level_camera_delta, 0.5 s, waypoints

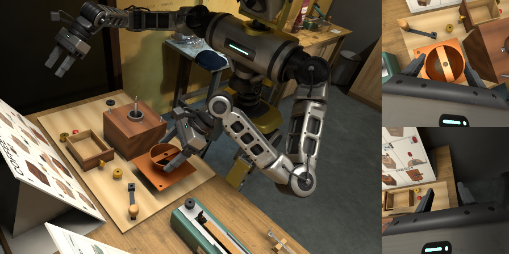R -355 476 824, -47 74 -48, -71 0 70, 58. L 22 553 577, -56 82 -12, -21 0 98, 91. Base. Camera 643, 10 61 79, 99 -16 0

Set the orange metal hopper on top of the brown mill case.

R500500500 L473369532499543501490 B500500500
